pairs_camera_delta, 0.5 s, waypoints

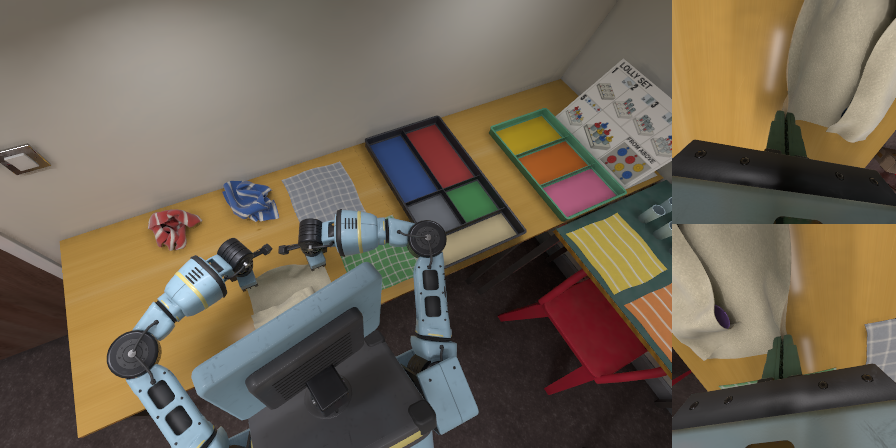R -77 126 1142, -4 46 89, -40 -82 41, 2. L -274 179 1098, -4 46 89, 41 82 -41, 2. Base. Camera 1943, 4 -46 -89

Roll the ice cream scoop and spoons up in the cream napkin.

R: position x=+12 y=+8 z=-39 rotation rx=+1.1 ry=-0.4 rz=+0.2 grip=-1 | L: position x=+15 y=+8 z=-49 rotation rx=+0.8 ry=-0.8 rz=+0.4 grip=+1 | base forward=+0 left=+0 turn_left=+0.0
